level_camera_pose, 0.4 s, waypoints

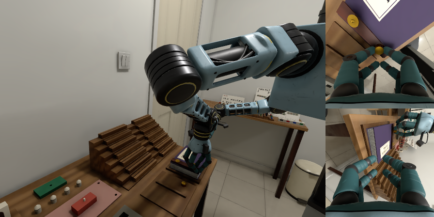R 256 364 785, -56 47 -68, -30 -88 -36, 12, tips 18 -14 131, 19 14 131, -19 14 131, -19 -14 131. L 167 392 537, 0 100 0, 96 0 29, 13, tips 18 14 131, 19 -16 131, -19 -8 128, -19 8 129. Base. Camera 454, 2 28 96, 100 -8 0
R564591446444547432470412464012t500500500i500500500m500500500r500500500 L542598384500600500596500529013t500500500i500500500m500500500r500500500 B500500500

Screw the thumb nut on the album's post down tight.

L537598386500600500563500423001t500498499i500505498m500496502r500504502
